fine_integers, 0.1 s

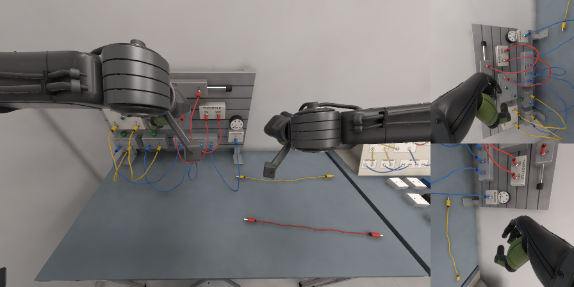R 459 -218 1155, 37 -60 -71, 85 52 0, 8, tips 17 30 107, 18 64 108, 6 43 74, -10 41 65, -21 39 59. L 434 133 1238, 40 59 -70, -82 57 1, 13, tips 18 -27 107, 17 -67 108, 6 -44 74, -10 -40 66, -21 -39 59. Base. Head 0 40. Camera 108 0 1440, 76 0 -65, 0 -100 0
45914,-21763,115462,11816,21050,-4903,835,1733,3011,10655,1791,6382,10788,592,4309,7411,-1020,4069,6537,-2111,3870,5914,43369,13323,123774,-11163,21240,4749,1312,1754,-2729,10657,1734,-6712,10804,636,-4371,7408,-1010,-4037,6571,-2104,-3870,5931,0,0,0,-5,7002

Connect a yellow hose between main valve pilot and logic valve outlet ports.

45858,-21863,115370,12026,20969,-4986,887,1736,3047,10697,1713,6392,10798,585,4334,7405,-1022,4071,6507,-2086,3871,5914,42862,13512,123524,-11619,21122,4866,1284,1764,-2652,10645,1766,-6741,10815,636,-4349,7383,-1015,-4050,6556,-2078,-3861,5923,1,2,2,2,7003
